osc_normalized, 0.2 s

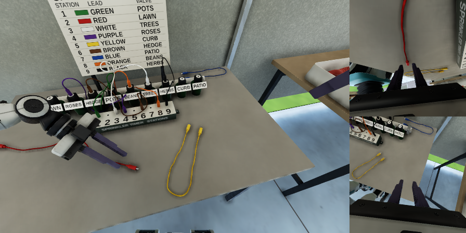R 426 -367 268, 31 15 -94, 43 -90 0, 32. L 341 183 47, -20 -68 -71, 96 -29 0, 32. Base. Head 0 50. Camera 147 0 495, 64 0 -76, 0 -100 0

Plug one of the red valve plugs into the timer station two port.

[0.000, 0.000, 0.000, 0.000, 0.000, 0.000, 0.49, -0.018, -0.050, -0.056, -0.003, 0.000, 0.008, 0.55, 0.000, 0.000, 0.000, 0.000, 0.000]
